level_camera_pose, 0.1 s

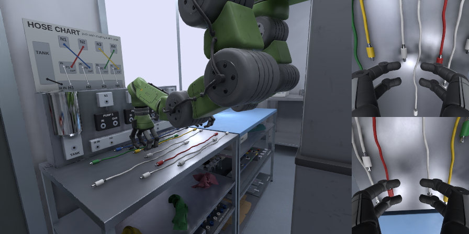R 151 261 1036, 1 100 0, -74 0 68, 36, tips 18 -26 131, 18 26 131, -18 26 130, -18 -25 130. L -144 261 711, 1 100 0, 74 -1 -67, 36, tips 18 26 131, 18 -26 131, -18 -26 131, -18 26 130. Base. Camera 1163, -1 18 98, 100 5 0
R538565509501600500426500568036t500500500i500500500m500500500r500500500 L464565428501600500574499433036t500500500i500500500m500500500r500500500 B500500500

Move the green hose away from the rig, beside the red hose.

R525563509500600499428500569036 L450563429500600500573500431036
